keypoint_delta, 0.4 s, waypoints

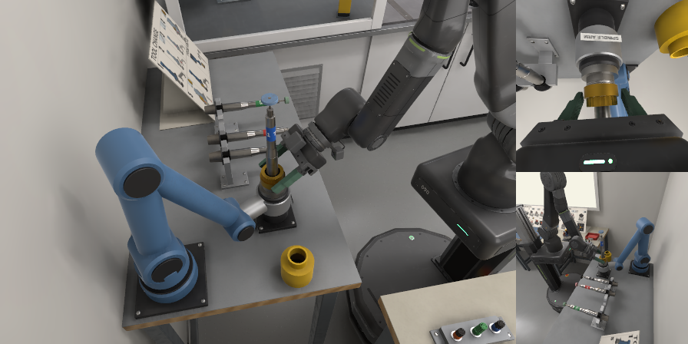R -4 596 519, -77 57 -29, 35 0 -94, 70. Camera 758, -4 75 67, 100 6 0

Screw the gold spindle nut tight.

R474500538516498396587498445
